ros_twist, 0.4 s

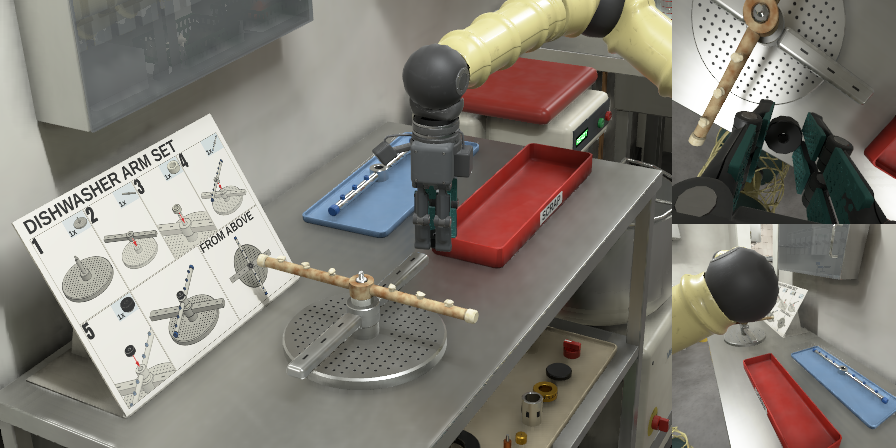R 570 110 166, 1 1 -100, 28 -96 0, 30. Camera -93 1357 906, 49 -74 -46, -85 -53 -6

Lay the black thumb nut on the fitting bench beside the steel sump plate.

twist: {linear: {x: -0.084, y: -0.082, z: -0.148}, angular: {x: 0.01, y: 0.00, z: -0.19}}
gripper: {position: 0.000}
